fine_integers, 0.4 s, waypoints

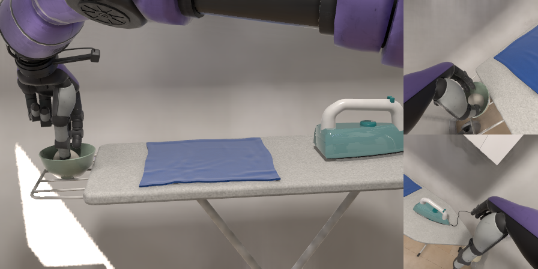R 663 33 1215, 0 0 -100, 100 0 0, 168, tips 26 -18 216, 37 182 218, 7 183 219, -22 184 213, -49 181 180. L 796 998 937, 0 0 -100, -100 0 0, 62, tips 27 -37 218, 41 -126 219, 12 -126 219, -17 -70 115, -37 -68 104. Camera -534 748 1351, 96 -6 -29, -7 -100 -3
66268,3266,121495,22214,22195,-12,16800,2616,-1850,21619,3688,18233,21832,693,18310,21929,-2193,18379,21282,-4908,18072,18004,79634,99758,93731,-22157,22261,-71,6234,2665,-3739,21796,4141,-12555,21907,1156,-12631,21914,-1715,-7020,11500,-3739,-6826,10378

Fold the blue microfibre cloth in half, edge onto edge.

66271,3254,121494,22214,22194,-1,16800,2613,-1849,21619,3689,18233,21832,692,18309,21930,-2195,18378,21282,-4909,18071,18004,79619,99704,94880,-22156,22260,-68,4553,2665,-4839,21796,4141,-11655,21907,1056,-11631,21914,-1726,-7066,11486,-3674,-6834,10363
